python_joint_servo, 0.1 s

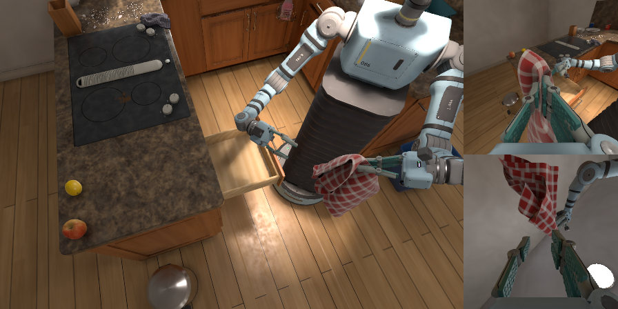R joints 21 24 70 131 -77 -56, 474 -171 1187, 34 89 32, -83 12 55, 40. L joints 61 6 82 73 -105 138, 509 41 1327, 15 -89 -43, -99 -14 -6, 3. Torso joints 503. Camera 923 -159 1970, -39 -20 -90, -45 89 0
right.servo_j([0.359, 0.420, 1.225, 2.286, -1.343, -0.984])
right.gripper.move(0.040)
left.servo_j([1.058, 0.098, 1.437, 1.265, -1.836, 2.407])
left.gripper.move(0.003)
torso.move(0.503)

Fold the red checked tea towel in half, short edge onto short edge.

right.servo_j([0.339, 0.392, 1.207, 2.340, -1.327, -0.902])
left.servo_j([1.071, 0.094, 1.422, 1.283, -1.807, 2.410])
left.gripper.move(0.000)
